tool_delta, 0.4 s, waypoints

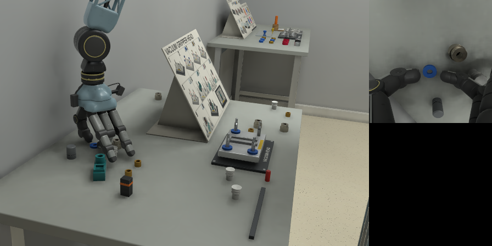R -226 477 1067, 0 100 0, 70 0 -71, 35, tips 0 -30 158, 30 122 159, 0 28 160, -30 125 157. Base. Camera 488, 2 35 93, 100 -5 0

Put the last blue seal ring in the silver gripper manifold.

R500500506500500500501t500500501i500503497m500500500r500501499 B500500500
